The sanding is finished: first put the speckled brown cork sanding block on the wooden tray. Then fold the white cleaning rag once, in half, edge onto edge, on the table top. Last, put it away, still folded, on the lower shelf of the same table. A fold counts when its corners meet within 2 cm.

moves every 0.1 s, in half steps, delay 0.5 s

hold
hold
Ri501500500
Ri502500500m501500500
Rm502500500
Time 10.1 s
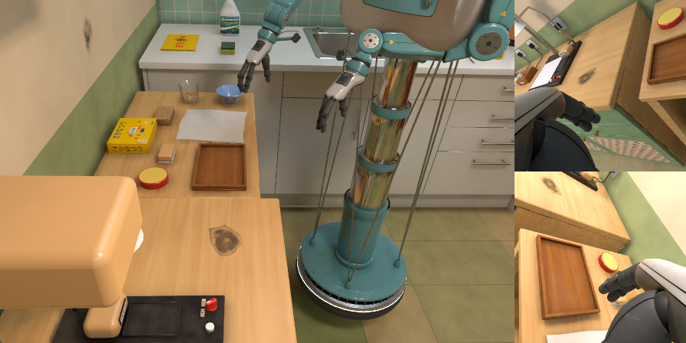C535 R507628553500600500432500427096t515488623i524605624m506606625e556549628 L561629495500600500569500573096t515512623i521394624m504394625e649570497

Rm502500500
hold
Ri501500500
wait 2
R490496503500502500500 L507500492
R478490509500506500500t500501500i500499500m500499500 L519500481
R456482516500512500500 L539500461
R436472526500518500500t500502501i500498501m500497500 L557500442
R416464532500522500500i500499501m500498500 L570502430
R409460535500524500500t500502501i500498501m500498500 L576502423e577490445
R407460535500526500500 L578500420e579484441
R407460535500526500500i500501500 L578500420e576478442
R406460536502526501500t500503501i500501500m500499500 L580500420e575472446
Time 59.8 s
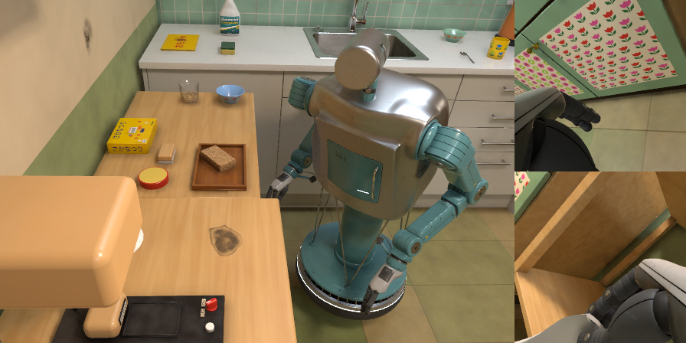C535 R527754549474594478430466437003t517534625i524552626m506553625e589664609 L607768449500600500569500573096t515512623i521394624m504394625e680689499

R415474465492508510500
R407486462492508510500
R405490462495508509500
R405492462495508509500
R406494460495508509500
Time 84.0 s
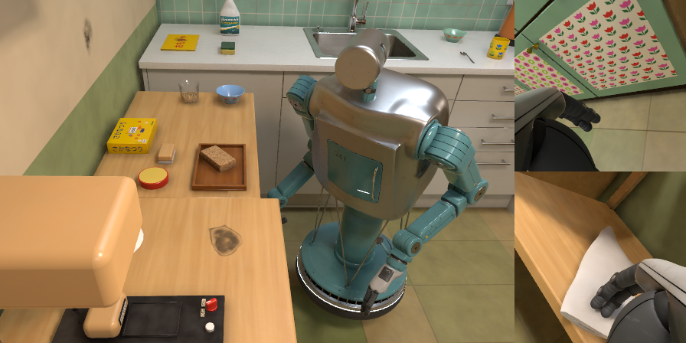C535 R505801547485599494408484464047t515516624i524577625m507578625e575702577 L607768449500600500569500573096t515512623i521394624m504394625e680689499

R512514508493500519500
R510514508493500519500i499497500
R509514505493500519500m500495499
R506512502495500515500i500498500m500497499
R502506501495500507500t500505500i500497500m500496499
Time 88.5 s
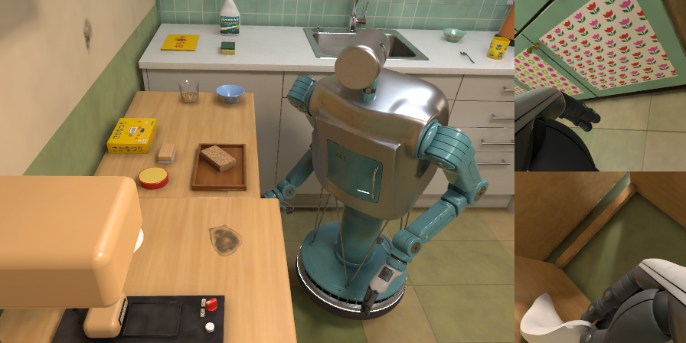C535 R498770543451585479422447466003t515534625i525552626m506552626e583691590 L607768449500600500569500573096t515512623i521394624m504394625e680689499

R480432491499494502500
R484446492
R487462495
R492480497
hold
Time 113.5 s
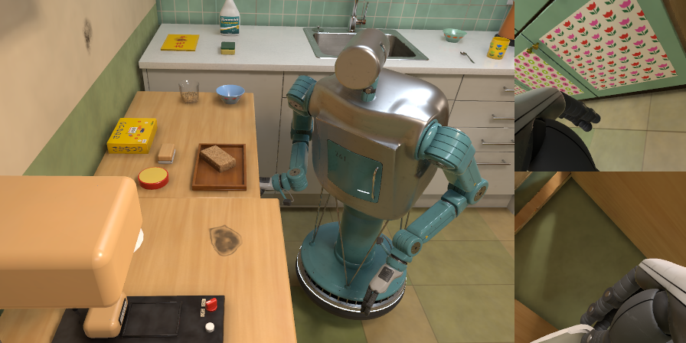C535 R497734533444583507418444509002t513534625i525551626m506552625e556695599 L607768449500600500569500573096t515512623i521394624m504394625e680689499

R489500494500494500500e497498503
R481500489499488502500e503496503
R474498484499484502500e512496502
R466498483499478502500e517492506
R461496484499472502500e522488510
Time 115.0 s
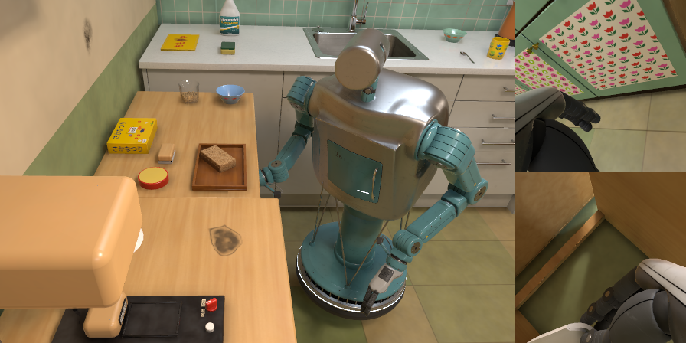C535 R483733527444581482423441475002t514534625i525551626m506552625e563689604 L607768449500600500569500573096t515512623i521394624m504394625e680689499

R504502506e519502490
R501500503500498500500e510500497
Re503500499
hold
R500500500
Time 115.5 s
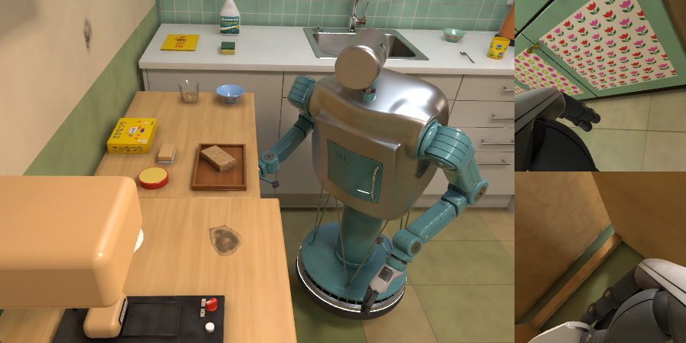C535 R483734531449580467433440457003t515534625i525552626m506552625e568684608 L607768449500600500569500573096t515512623i521394624m504394625e680689499

hold
hold
hold
hold
hold
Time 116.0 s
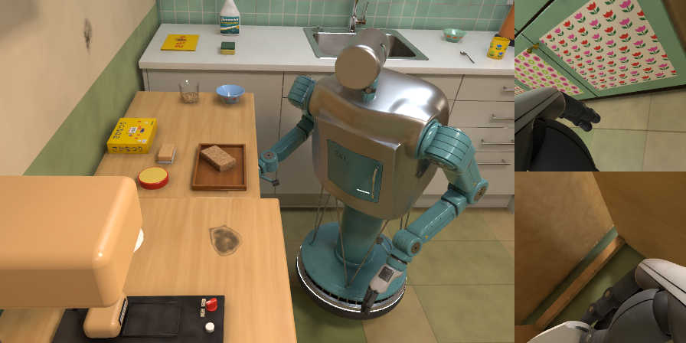C535 R483734532451580466434440455003t515534625i525552626m506552625e570684606 L607768449500600500569500573096t515512623i521394624m504394625e680689499

hold
hold
hold
Re512506490
Re518508485
hold
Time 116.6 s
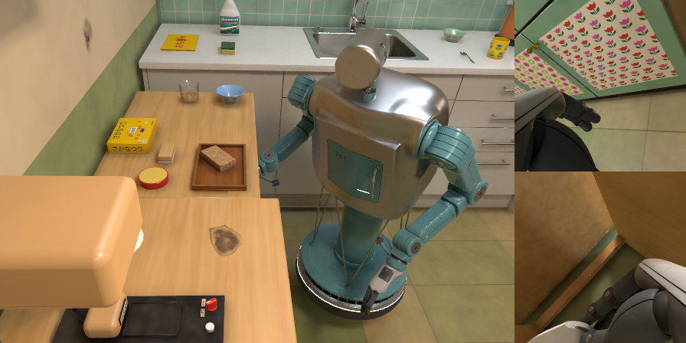C535 R483734532450580466434440455003t515534625i525552626m506552625e570684606 L607768449500600500569500573096t515512623i521394624m504394625e680689499

hold
hold
R484502498497500503500
R465502496496500505500
R450504493495500509500
R441504492494500511500e501556426
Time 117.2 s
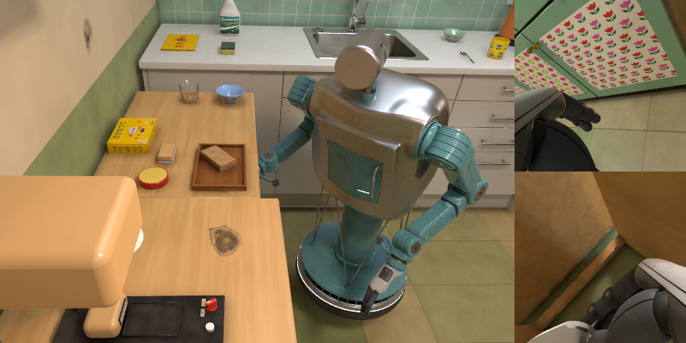C535 R483734532450580466434440455003t515534625i525552626m506552625e572685604 L607768449500600500569500573096t515512623i521394624m504394625e680689499

R439506491492500510500e489554424
R437504492492500510500e474548436
R445504493494500511500e473538444
R457504495495500507500e476528460
R475502498e485514478
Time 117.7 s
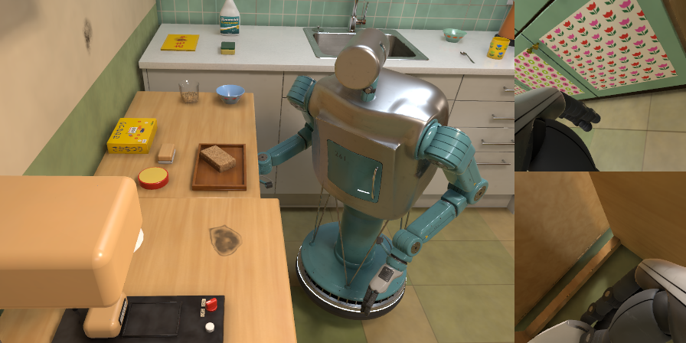C535 R475735530447576463437435457002t515534625i525552626m506552625e573691597 L607768449500600500569500573096t515512623i521394624m504394625e680689499

R492500499499500502500e494504494
hold
hold
hold
R500500500
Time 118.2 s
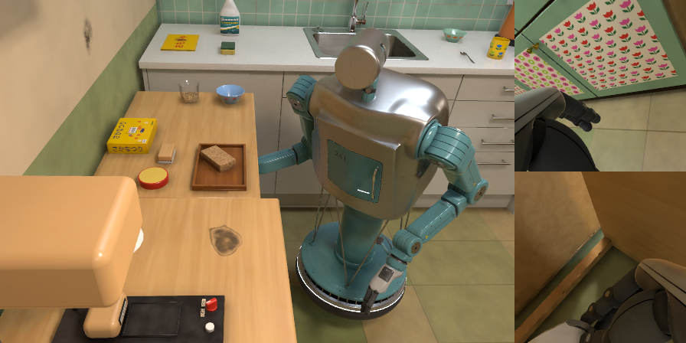C535 R461736529441570459443428460002t515534625i525552626m506552625e567703580 L607768449500600500569500573096t515512623i521394624m504394625e680689499

hold
hold
hold
hold
hold
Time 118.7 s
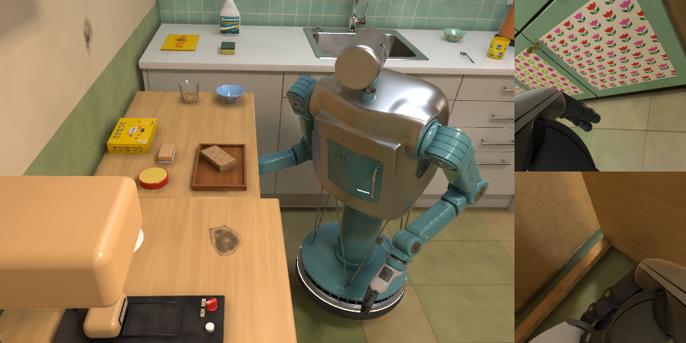C535 R461735529441569459443428460002t515534625i525552626m506552625e567703580 L607768449500600500569500573096t515512623i521394624m504394625e680689499

hold
hold
hold
hold
hold
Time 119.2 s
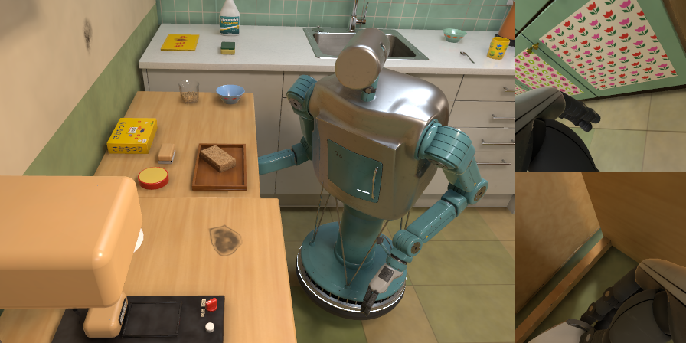C535 R461735529441569459443428460002t515534625i525552626m506552625e567703580 L607768449500600500569500573096t515512623i521394624m504394625e680689499

hold
hold
hold
hold
hold
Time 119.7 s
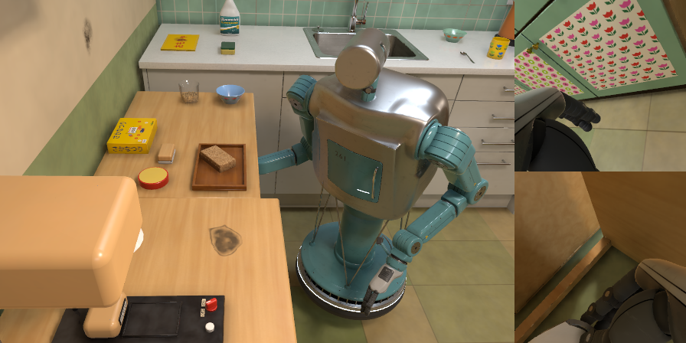C535 R461735529441569459443428460002t515534625i525552626m506552625e567703580 L607768449500600500569500573096t515512623i521394624m504394625e680689499

hold
hold
hold
hold
hold
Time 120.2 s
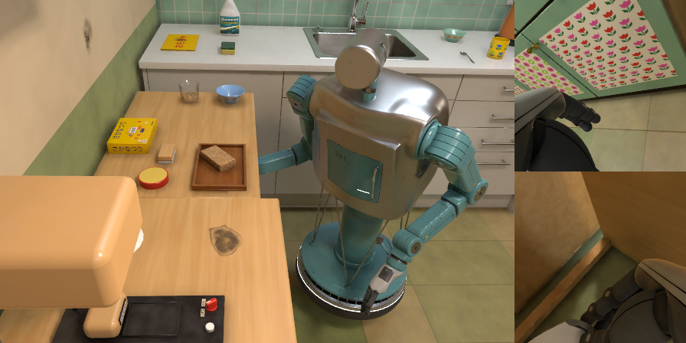C535 R461735529441569459443428460002t515534625i525552626m506552625e567703580 L607768449500600500569500573096t515512623i521394624m504394625e680689499

hold
hold
hold
hold
hold
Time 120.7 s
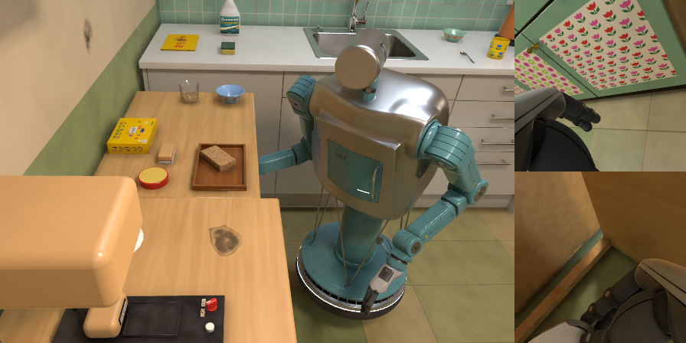C535 R461735529441569459443428460002t515534625i525552626m506552625e567703580 L607768449500600500569500573096t515512623i521394624m504394625e680689499

R486500497
R470502496
R453504494
R443504494501498498500
R437502492
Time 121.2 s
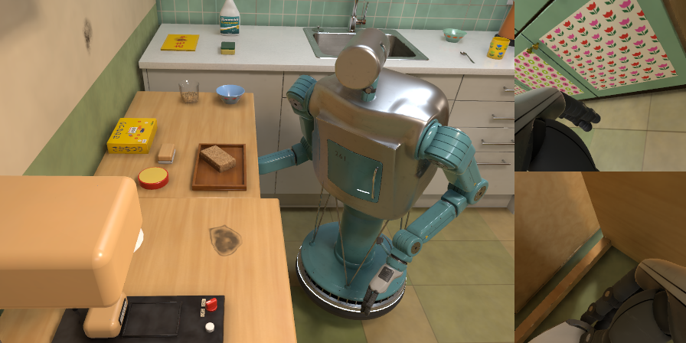C535 R461735529441569459443428460002t515534625i525552626m506552625e567703580 L607768449500600500569500573096t515512623i521394624m504394625e680689499

R437502492
R441502492503500499500
R443504492
R449504494
R455504495
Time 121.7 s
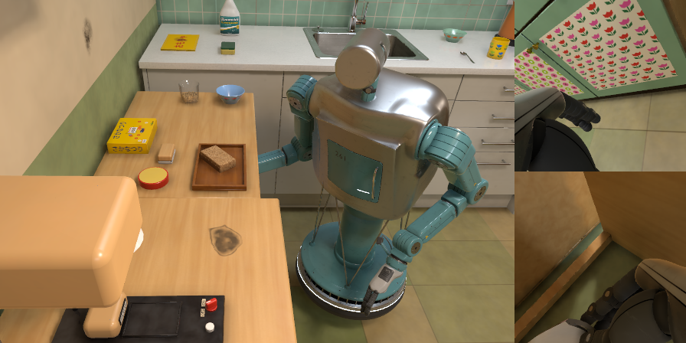C535 R448736527442570458443428460002t515534625i525552626m506552625e554705582 L607768449500600500569500573096t515512623i521394624m504394625e680689499

R459506496
R460508494500498500500
R468508495e467500486
R475506498
R479506499
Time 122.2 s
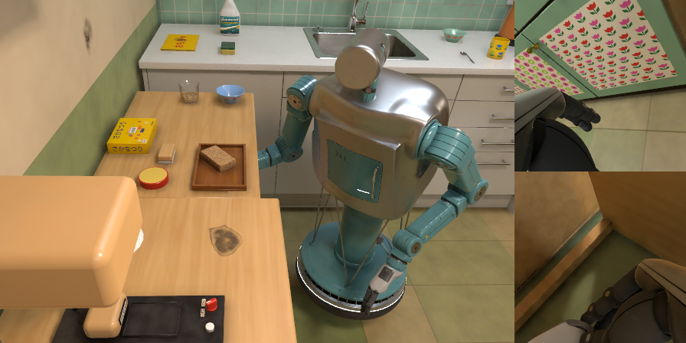C535 R434737525442571459443429459002t515534625i525552626m506552625e540706579 L607768449500600500569500573096t515512623i521394624m504394625e680689499

R480506497
R482506498
R482506498
hold
hold
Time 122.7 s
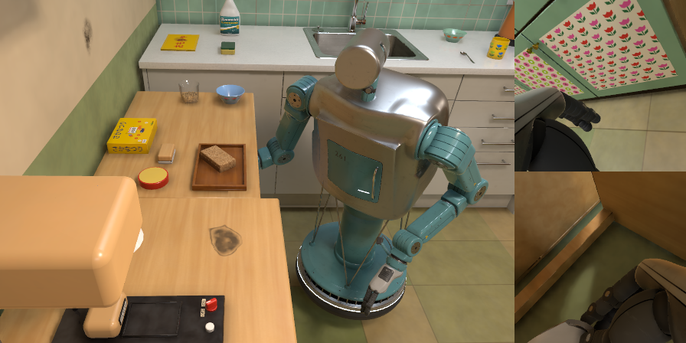C535 R427739524443571458443429458002t515534625i525552626m506552625e533706576 L607768449500600500569500573096t515512623i521394624m504394625e680689499

hold
R500500500
hold
hold
R511502498
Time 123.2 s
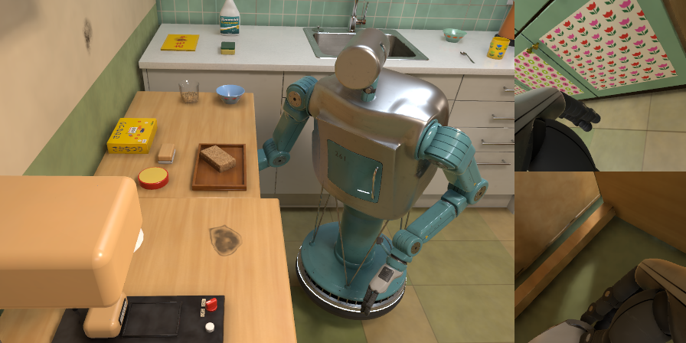C535 R423740524443571458443429458002t515534625i525552626m506552625e529706572 L607768449500600500569500573096t515512623i521394624m504394625e680689499

R523504495501500498500
R529506496
R530506494
R535508491501500498500
R539508491503500497500
